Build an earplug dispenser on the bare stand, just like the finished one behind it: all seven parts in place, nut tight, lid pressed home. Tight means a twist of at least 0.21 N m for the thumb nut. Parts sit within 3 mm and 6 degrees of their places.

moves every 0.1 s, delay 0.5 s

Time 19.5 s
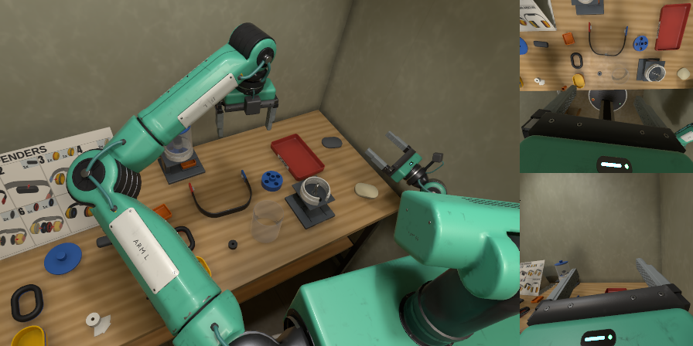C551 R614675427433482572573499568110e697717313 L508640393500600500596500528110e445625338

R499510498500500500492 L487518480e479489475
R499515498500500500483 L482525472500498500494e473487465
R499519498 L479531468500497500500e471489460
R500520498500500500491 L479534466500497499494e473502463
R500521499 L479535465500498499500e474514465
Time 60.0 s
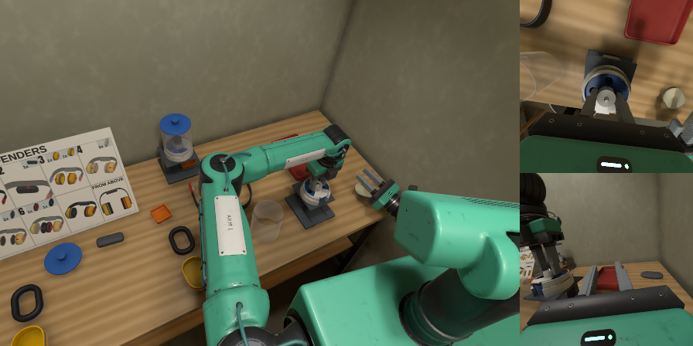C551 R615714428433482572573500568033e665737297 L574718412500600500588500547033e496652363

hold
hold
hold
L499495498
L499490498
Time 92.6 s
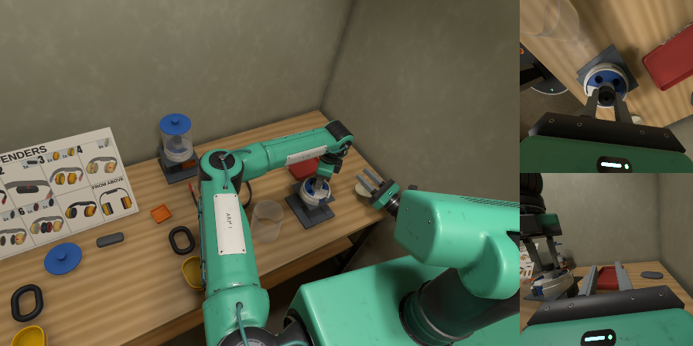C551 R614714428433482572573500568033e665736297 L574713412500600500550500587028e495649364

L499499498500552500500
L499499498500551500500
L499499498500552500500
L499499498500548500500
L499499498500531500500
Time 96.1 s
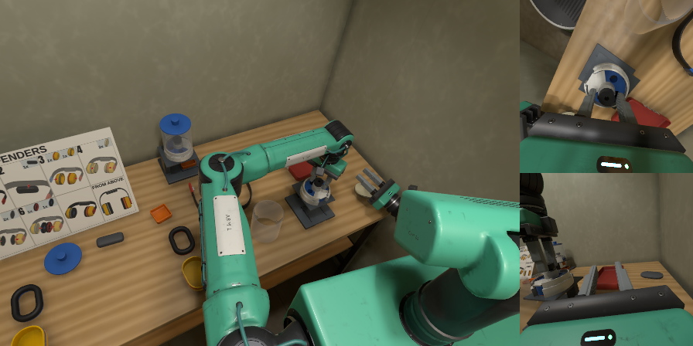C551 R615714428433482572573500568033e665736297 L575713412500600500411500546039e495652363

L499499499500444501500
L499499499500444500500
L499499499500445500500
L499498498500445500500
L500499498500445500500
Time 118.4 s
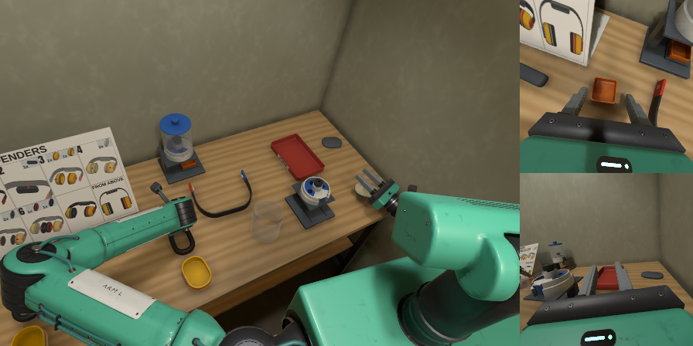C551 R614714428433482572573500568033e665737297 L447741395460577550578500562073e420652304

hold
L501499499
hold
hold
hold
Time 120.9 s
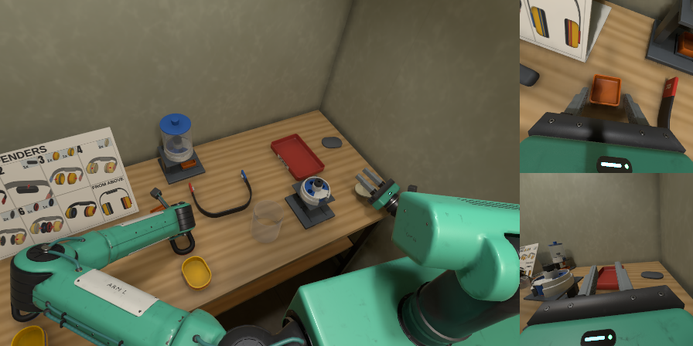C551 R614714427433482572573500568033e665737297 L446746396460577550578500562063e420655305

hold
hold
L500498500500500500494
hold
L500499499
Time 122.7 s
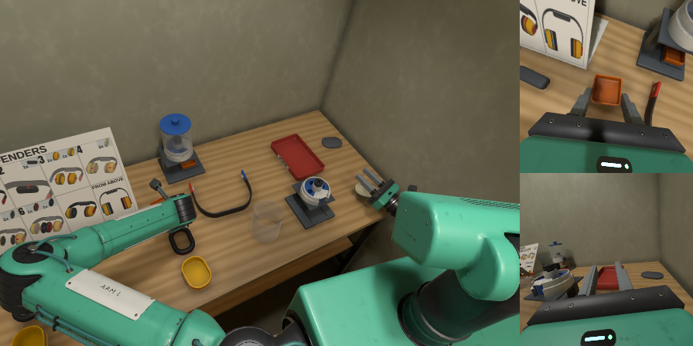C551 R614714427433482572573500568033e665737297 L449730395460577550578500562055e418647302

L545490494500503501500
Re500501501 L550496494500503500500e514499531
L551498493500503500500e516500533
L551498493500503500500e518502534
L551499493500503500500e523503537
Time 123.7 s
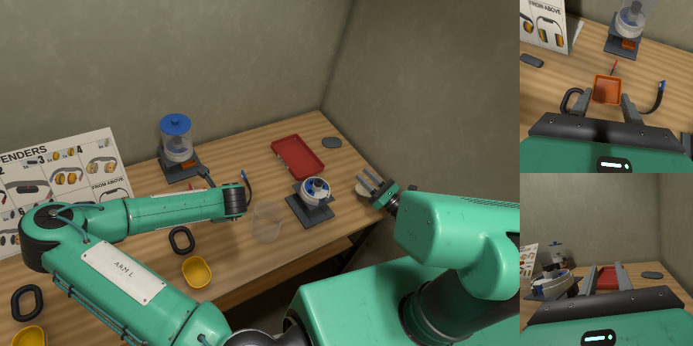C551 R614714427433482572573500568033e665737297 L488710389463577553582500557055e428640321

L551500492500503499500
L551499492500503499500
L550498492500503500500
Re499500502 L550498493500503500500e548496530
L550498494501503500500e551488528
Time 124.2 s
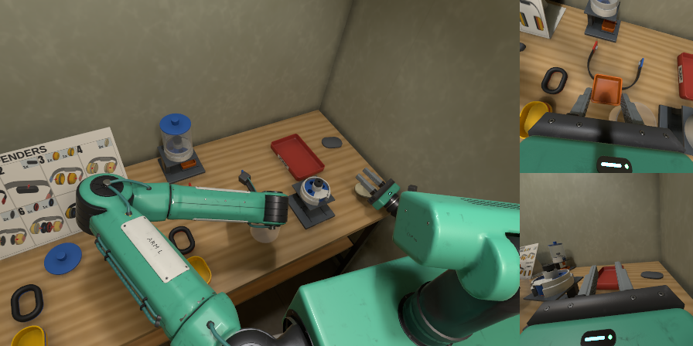C551 R614714428433482572573500568033e665737297 L514710385466576555585501552055e445643340

L550499496e551491525
L550500499500502499500e553487520
L549501505e552490516
Re505498502 L548501510500501500500
L547502512
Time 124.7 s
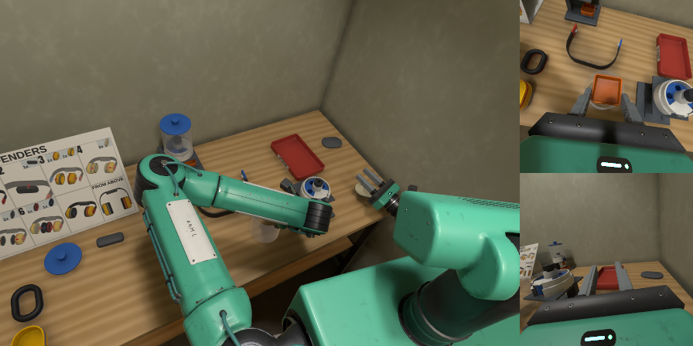C551 R614714428433482572573500568033e665737297 L542710381469576557588500548055e470643356

L546503512
L543508511
L537511510
L525520507e525520500
L513528504e514525499
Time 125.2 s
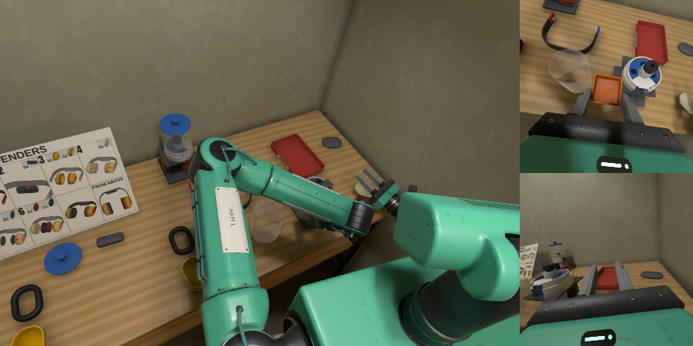C551 R615713428433482572573500568033e666736297 L568711385470576557589501546055e497640364

L505535502e506529498
L502537501e505530497
L500535502
L499531503
L496525505
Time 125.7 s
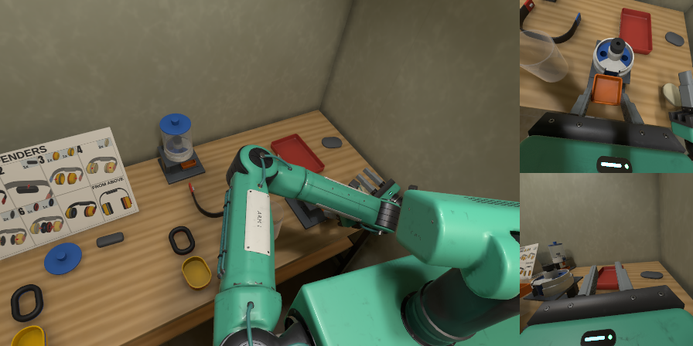C551 R615714428433482572573500568033e666736297 L585720389470576557589500546055e514649365

L495519507
L494512509
L493507510
L494503508
L496501505
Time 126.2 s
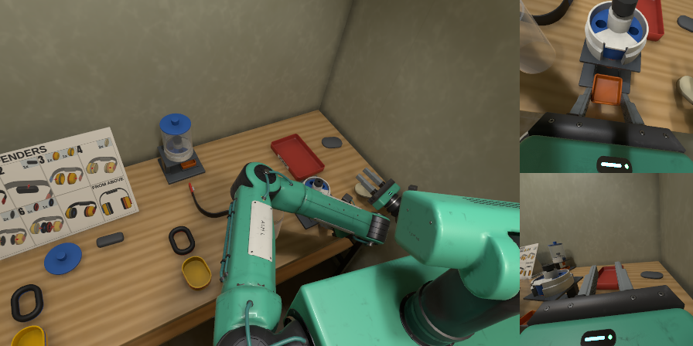C551 R615714428433482572573500568033e666736297 L586738392470576557589500546055e516660363

L497501503
hold
hold
L498501499
hold
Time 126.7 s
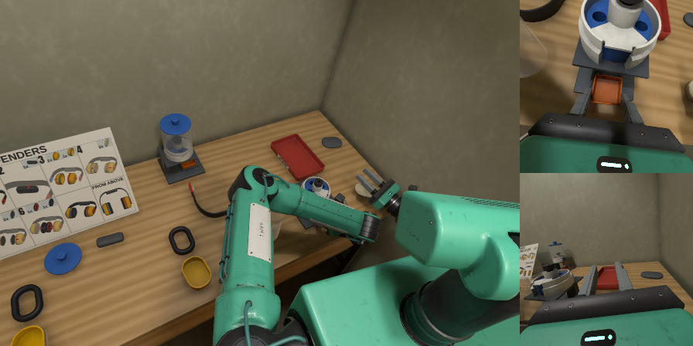C551 R615714427433482572573500568033e666736297 L583741396471576558589500546055e515661363

L496501501
L495502504
L493503507
L492504509
L491504510
L491504510
L492504509
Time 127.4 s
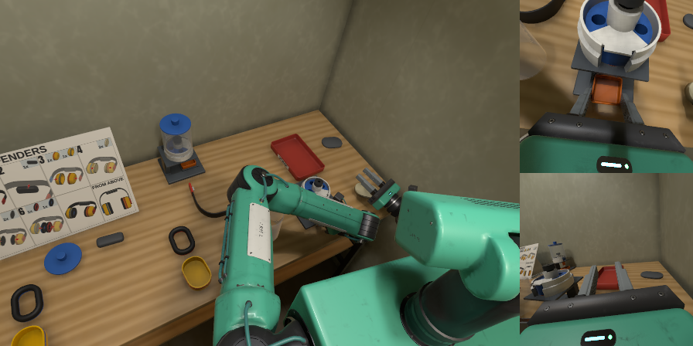C551 R615714427433482572573500568033e666736297 L583741398471576558589499546055e514661363

L493503508
L494503506
hold
L496503502
hold
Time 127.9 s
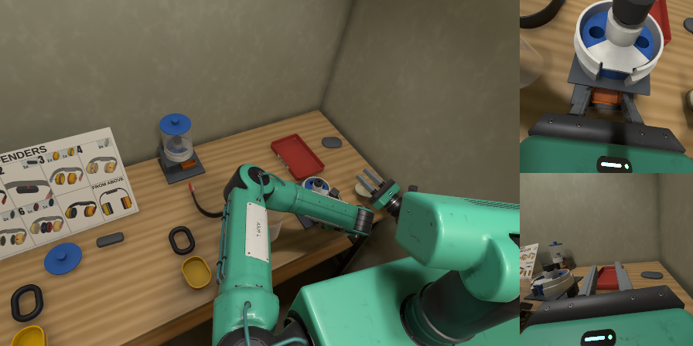C551 R615714427433482572573500568033e666736297 L580742402472576558589499545055e512660363

hold
L497503500
hold
L497502500
L497501500
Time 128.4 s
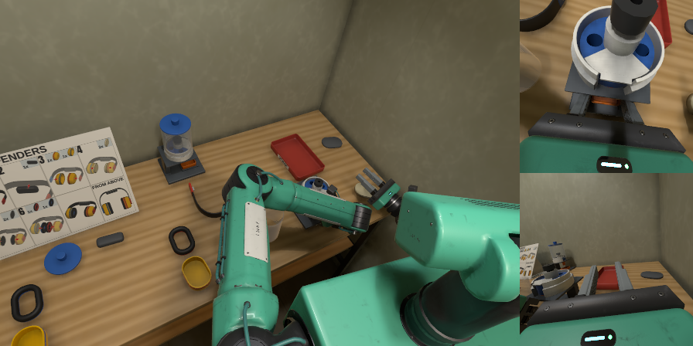C551 R615714427433482572573500568033e666736297 L579742404471576558589499546055e511660363

hold
L497501500
hold
L497502500
L497503500
L497504500
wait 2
L497503499
L497501499
L497499499
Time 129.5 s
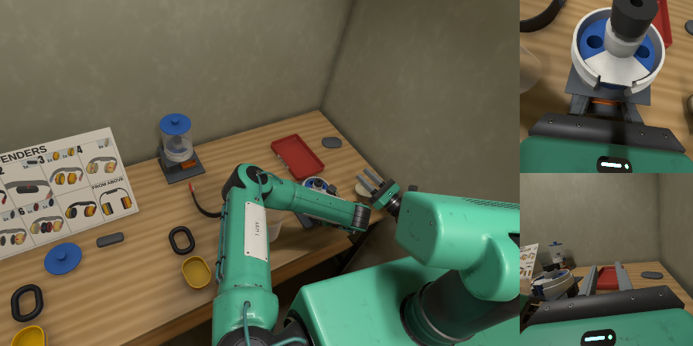C551 R615714427433482572573500568033e666736297 L579742404471576558589499546055e511660363

L497498498
L498498498499500501500
hold
hold
hold
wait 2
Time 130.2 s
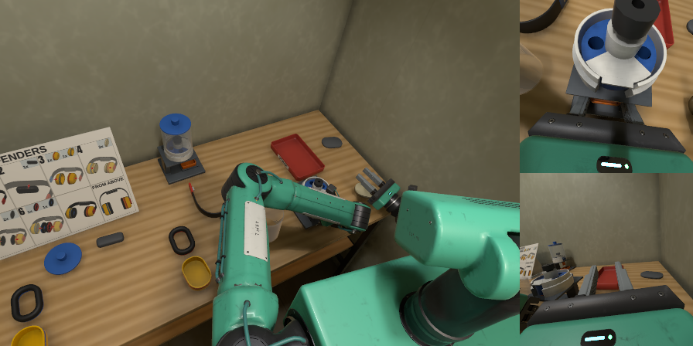C551 R614714428433482572573500568033e666736297 L578742404470577557589500546055e511660364

L499499498
L498499498
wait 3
L501499498
hold
L501500499
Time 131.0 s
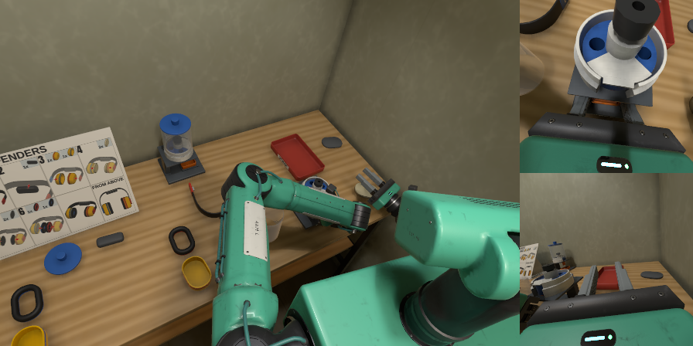C551 R615714428433482572573500568033e666736297 L578741404470577557589501546055e511660364

hold
L500501499
L499501499
L499501499
L499501499
L499501499
L499500500
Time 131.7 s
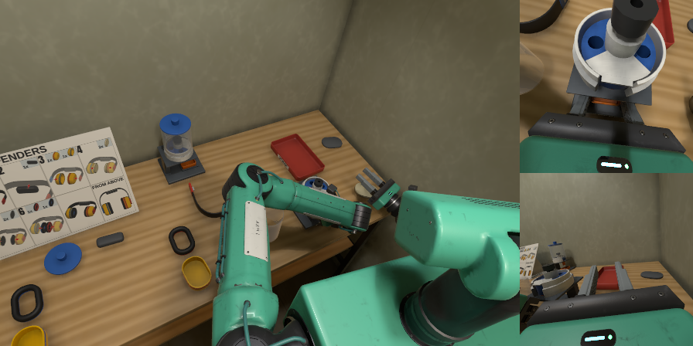C551 R615714428433482572573500568033e666736297 L579742404470577557589501546055e511660363

hold
hold
hold
L499499500
hold
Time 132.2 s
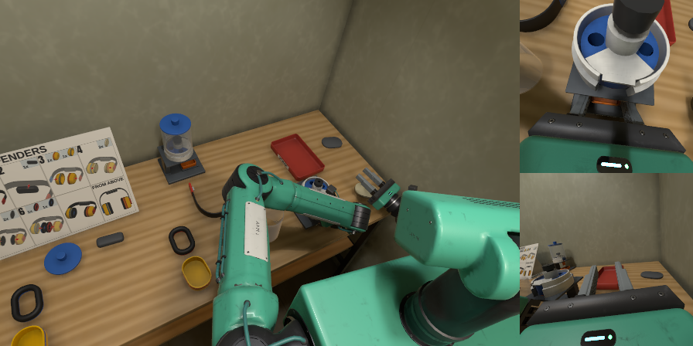C551 R615714428433482572573500568033e666736297 L578743404470577557589501546055e511660363

L499500500
hold
L499500501
hold
hold
L499500500
L499500499501501500518
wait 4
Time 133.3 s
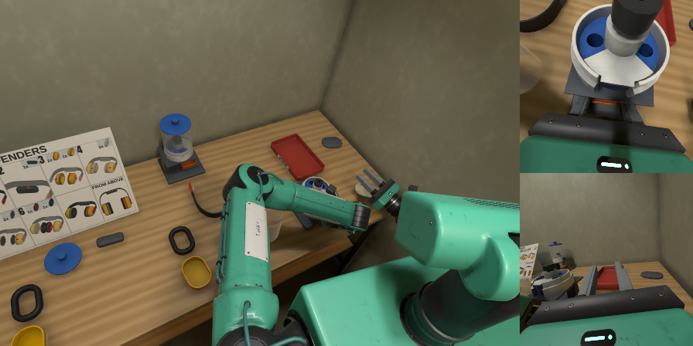C551 R615714427433482572573500568033e666736297 L578743404470577557589501546055e512660363

hold
L501498497
L503497494
L506494489e503502500
L507492484e504501500
L508488481e502499500
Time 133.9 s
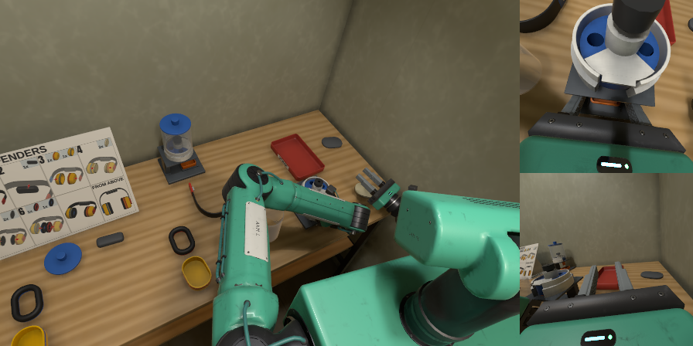C551 R615714428433482572573500568033e666736297 L578743404470576557589501545073e511660363

L507482480499500499506e501494501
L502475479496500498500
L494468480492499496513
L485463482489499494500
L478460483487500493508
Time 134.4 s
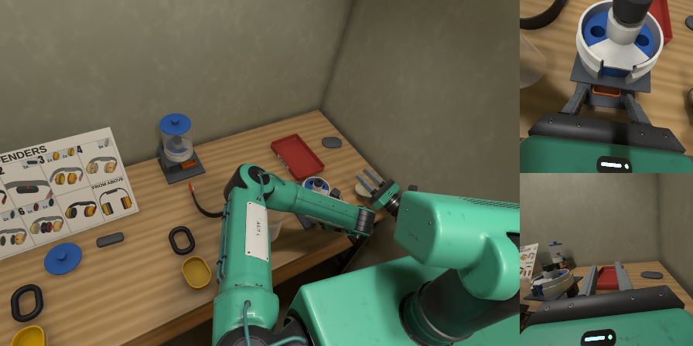C551 R615714428433482572573500568033e666736297 L581740398470576557589501545073e513660363

L474462484486500492500
L470466487485500492504
L464476492486500493500
L458486497486500493503
L452493500487500493500e446506479
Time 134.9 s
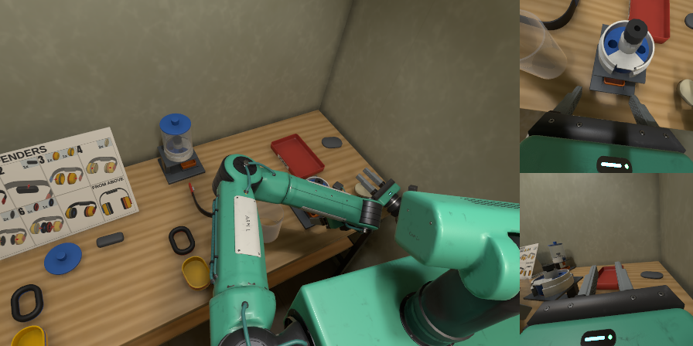C551 R615714428433482572573500568033e666736297 L577723388477586545589500545098e500651364

L450496502487499494503
L450497501487499494500
L452498501488500494500
L459502501490500495500
L469507501493500496500
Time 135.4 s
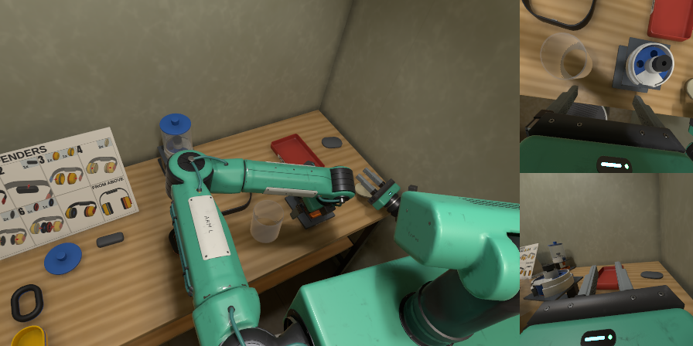C551 R615714428433482572573500568033e666736297 L557712386489597521589500545105e472648357

L482515500496500498500
L492519499498500499500
L498517499
L500511499
L500505499
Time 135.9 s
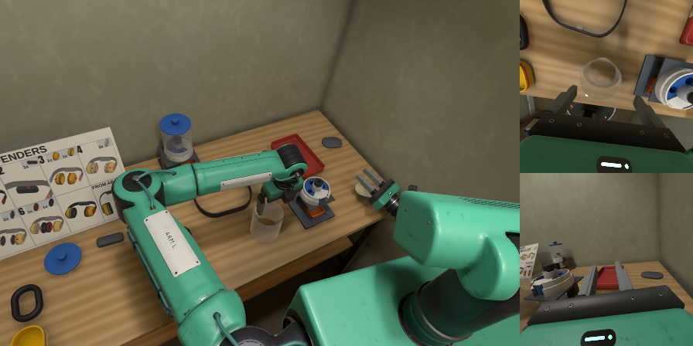C551 R614714427433482572573500568033e666736297 L535713387499600502589500545108e452651345

L500501499
hold
hold
L501501499
L501504498
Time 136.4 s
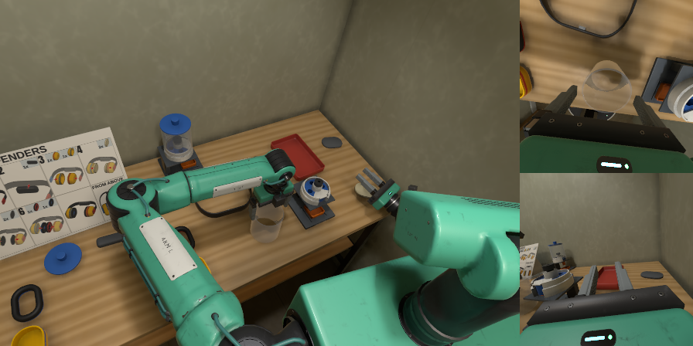C551 R614714428433482572573500568033e666736297 L533720387500600500589500545108e451655344

L500508498
L500511499
L500513500
L500514499
L499513499
L499510499
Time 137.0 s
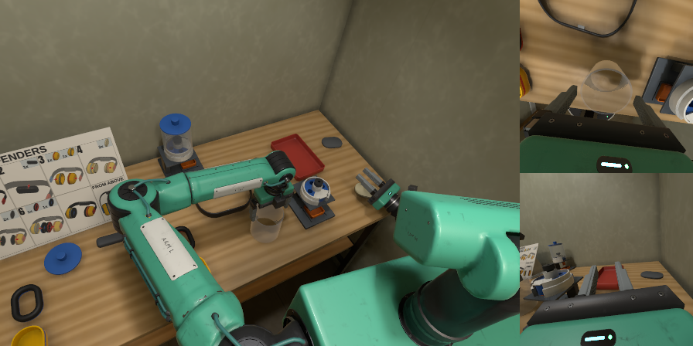C551 R614714428433482572573500568033e666736297 L533722387500600500589500545108e451656344

L499508499
L500506499
hold
hold
hold
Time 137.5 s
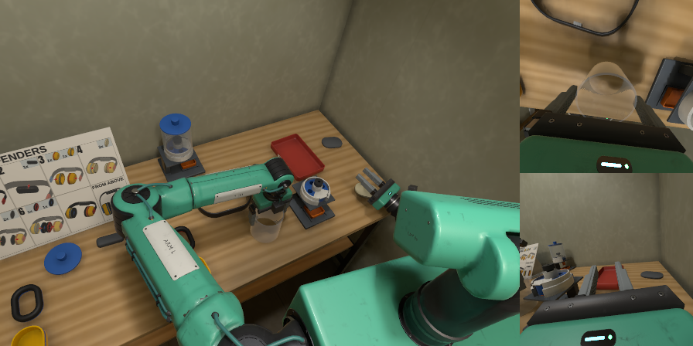C551 R614714428433482572573500568033e666736297 L533729387500600500589500545108e452660344

L499499498500500500494
hold
L500499499
L500499499500500500494
hold
hold
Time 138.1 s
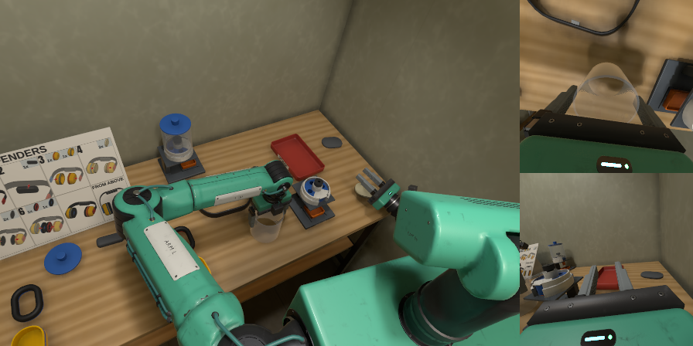C551 R614714428433482572573500568033e666736297 L533731387500600500589500545108e452661344

hold
L500499499500500500494
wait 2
L500495499
L500490499
L499480499
L499471499
L500463500
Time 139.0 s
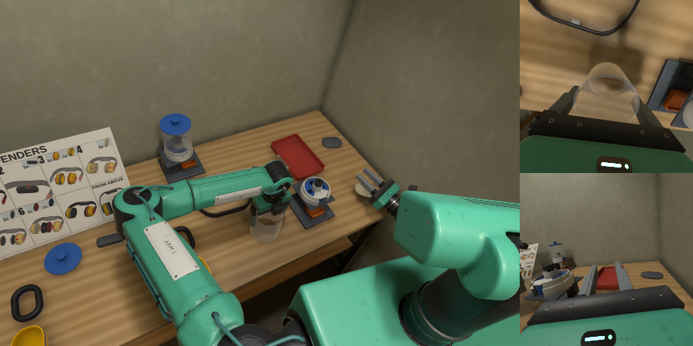C551 R614714428433482572573500568033e666736297 L533731387500600500589500545100e452661344

L501458499
L502454499
L501454499
L501453500
L502454501
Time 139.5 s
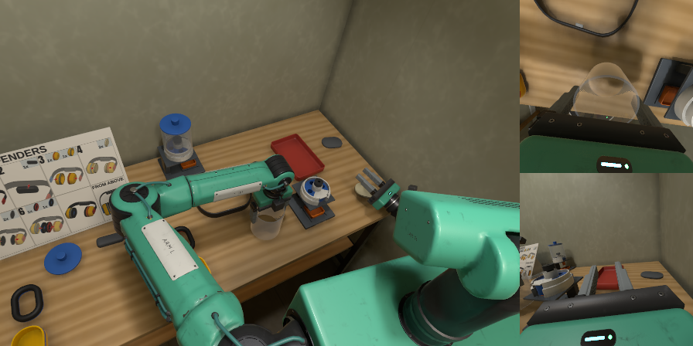C551 R614714428433482572573500568033e666736297 L533722387500600500589500545100e451655344

L509461504
L516470509
L526482515e527487518
L533491519
L535497520
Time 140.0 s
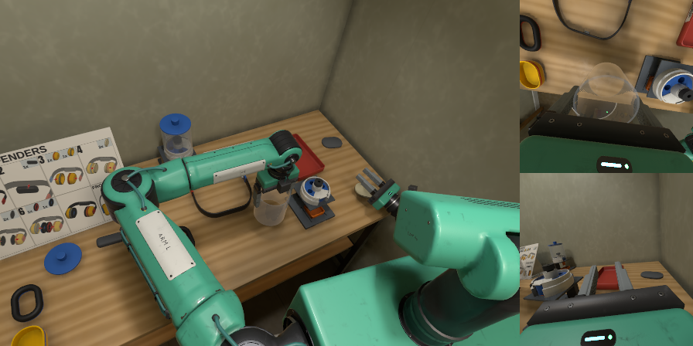C551 R614714428433482572573500568033e666736297 L533698388500600500589500545100e451643345

L535499520
L534499520
L534499520
L533499521
L533499521
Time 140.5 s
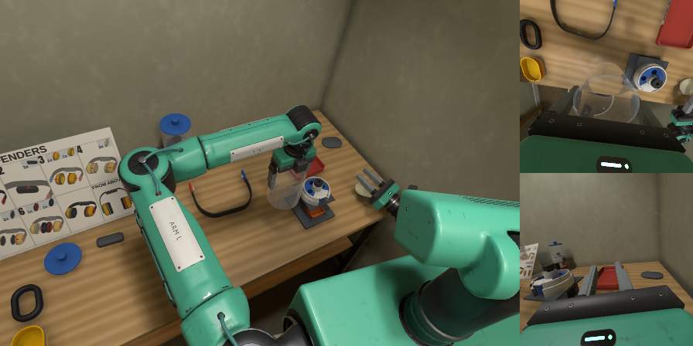C551 R614714428433482572573500568033e666736297 L546687395500600499589501545100e466637354

L529501519
L524505516
L515511509
L507515503
L502517500
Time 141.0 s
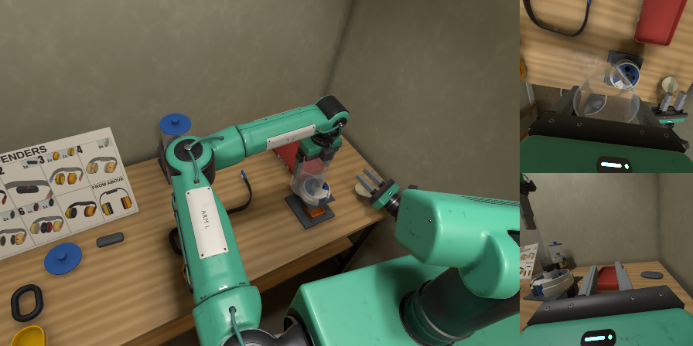C551 R615714428433482572573500568033e666736297 L565687406500600499589501545100e486637362

L499517499
L499513499
L499508499
hold
hold
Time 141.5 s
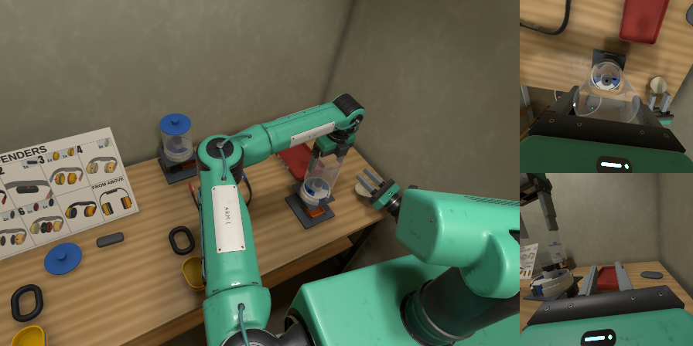C551 R615714428433482572573500568033e666736297 L574693412500600499589500545100e495640364

hold
hold
L500499498
L500500497
L500501496
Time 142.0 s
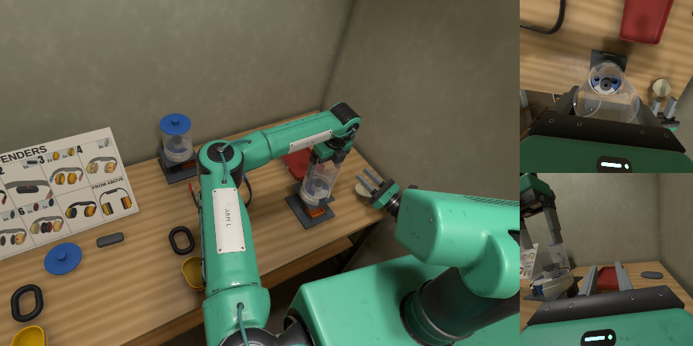C551 R615714428433482572573500568033e666736297 L574698413500600500589500545100e495642364

L499501497
hold
hold
hold
L499500499
L499501499
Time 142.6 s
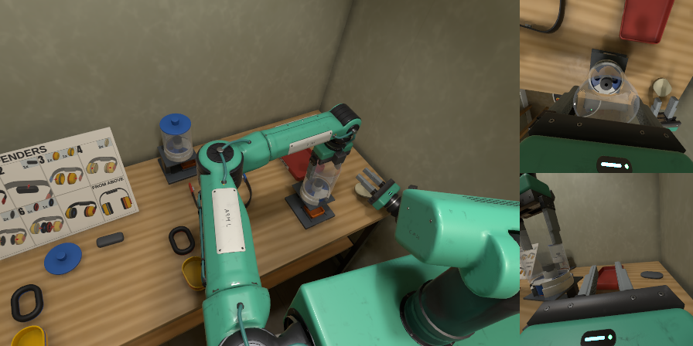C551 R615714428433482572573500568033e666736297 L575699412500600500589500545100e495643364

L499501499
L499501499
L499502499
L500502499
hold
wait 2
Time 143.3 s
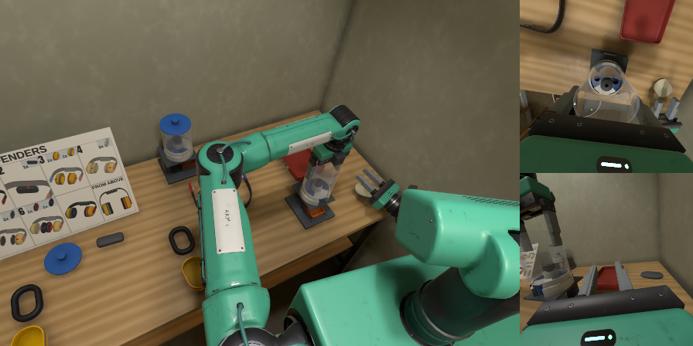C551 R615714428433482572573500568033e666736297 L574700412500600500589500545100e495643364

L499500498
L499501498
L499503499
L499503499
L500503498
L500502498
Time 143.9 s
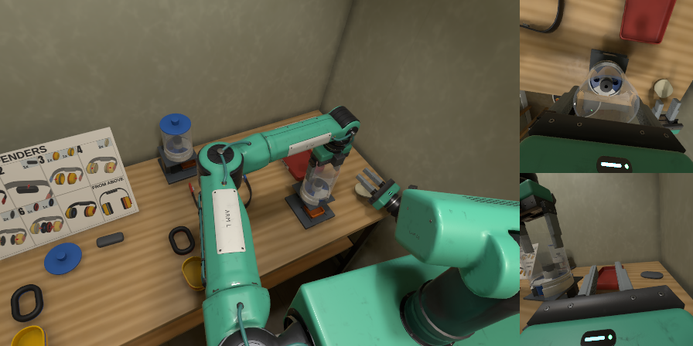C551 R615714428433482572573500568033e666736297 L574701412500600500589500545100e495644364

hold
L499500499
hold
hold
L499501499500499500514
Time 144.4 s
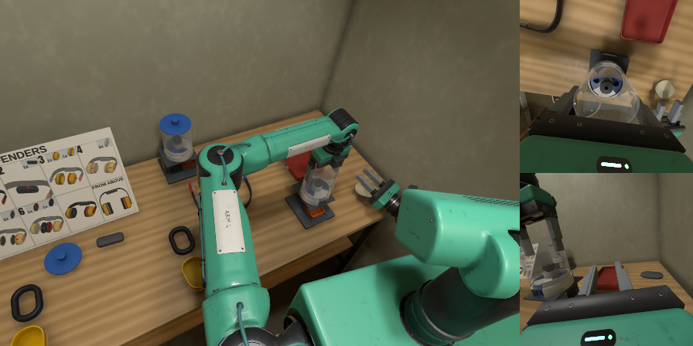C551 R615714428433482572573500568033e666736297 L574703412500600500589500545100e495645364

hold
L499501499500500500500
hold
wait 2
L499494498
L499490499
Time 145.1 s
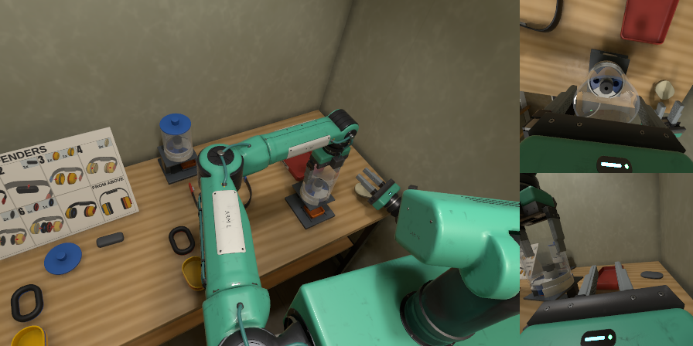C551 R615714428433482572573500568033e666736297 L574704412500600500589500546110e495645364

L500483499
L499477498
L495473496
L488472493500499500494
L477477489500498500500
L465483485500498500500
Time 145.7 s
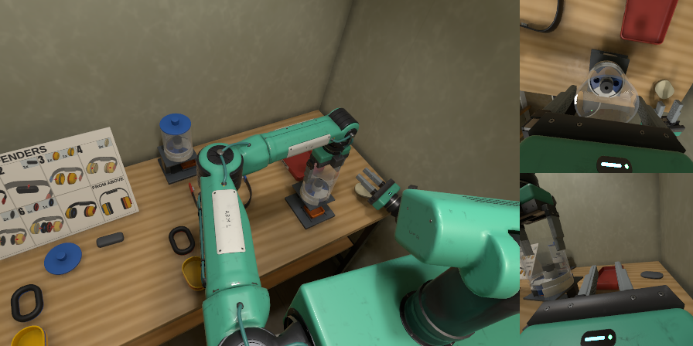C551 R615714428433482572573500568033e666736297 L574701412500600500589500546110e495643364

L455492481500496500494
L450498479500495500500
L447501479500494500494
L447503479499494500500
L448505480499494500494
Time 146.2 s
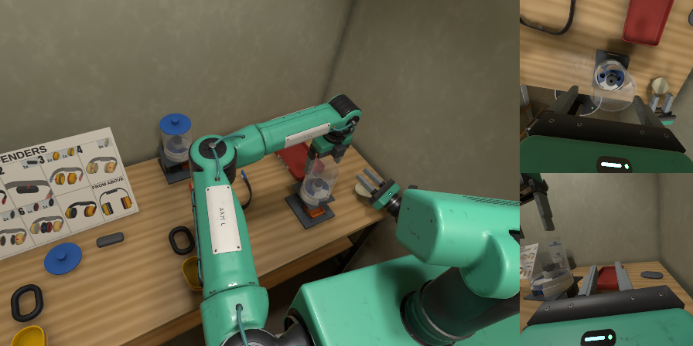C551 R615714428433482572573500568033e666736297 L568688409500600500588500547104e485637361

L448507481500495500500
L448509482500496500494
L448511483499496500500
L448512484499496500494
L448513484500497500500
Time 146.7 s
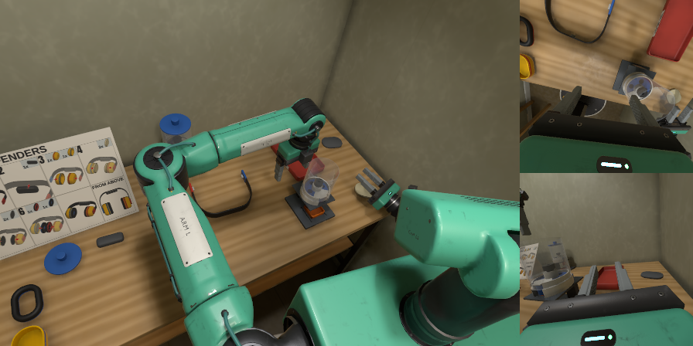C551 R614714428433482572573500568033e666736297 L541688399500600500583500555086e458638350

L448513484500497501495
L449512484500496501500
L449512484500496500497e473503462
Re501502502 L449513483500497500495
L448512484500497500500
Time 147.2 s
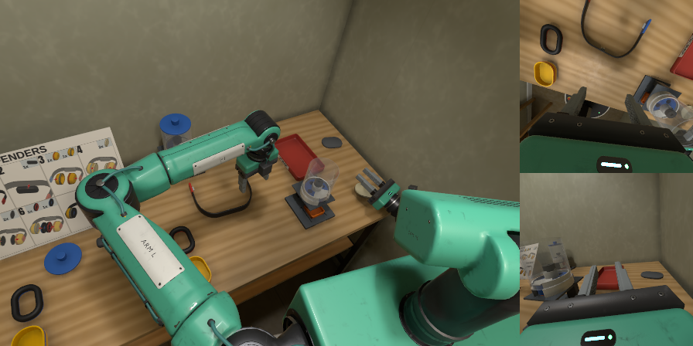C551 R614714428433482572573500568033e666736297 L513694391500600500579500562074e437642332

L448512485500496500497
L448513484499496501500
L449512484500497501500
L449512484500497500500
L449512483500496500495
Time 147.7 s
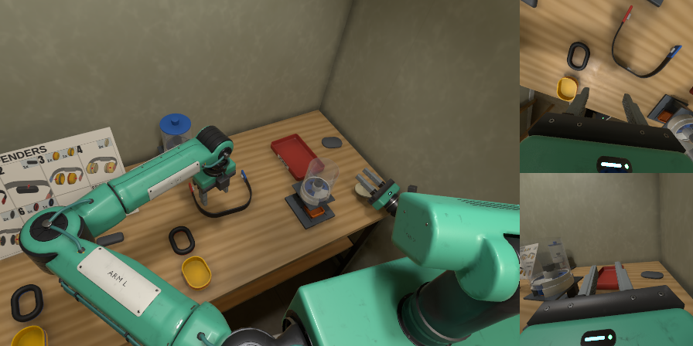C551 R614713428433482572573500568033e666736297 L485701383500600500575500566064e422644311

L449512483500496501500
L450512484500496501500
L449512485500497500500
L449512485500497500495e496497476
Re500500502 L450513484500496500500
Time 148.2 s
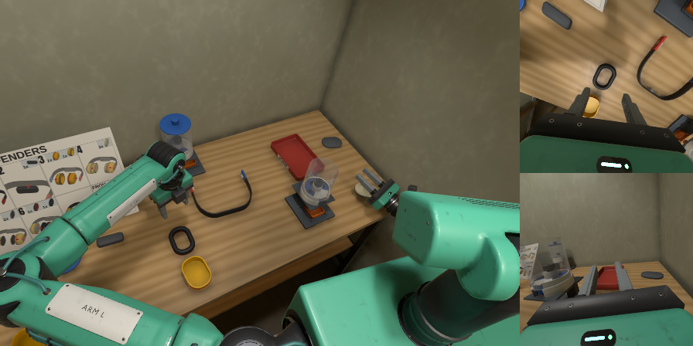C551 R614714427433482572573500568033e666736297 L457708376501600500570500571056e414647291

L450511485500496501500
L449512484500497501500
L449512484500497501496
L450513483500496500500
L450513483500496500500
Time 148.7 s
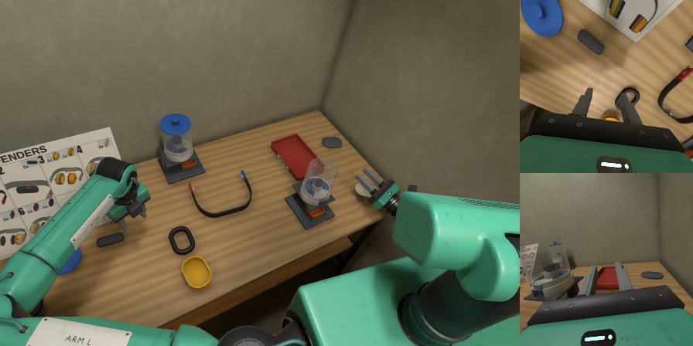C551 R614714427433482572573500568033e666737297 L429716368501600500566500576051e412647276

L452514485500497501500
L456515488500497501497
L465520491
L474524495
L483526497
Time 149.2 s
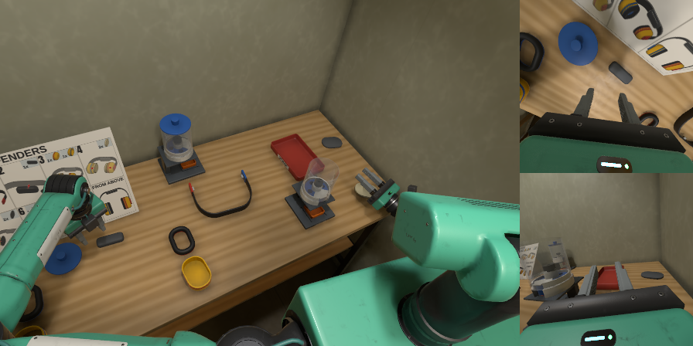C551 R614714427433482572573500568033e666736297 L401723360501600500560500580047e411648269

L490525498
L496523499
L500519500
L502513500
L502508500
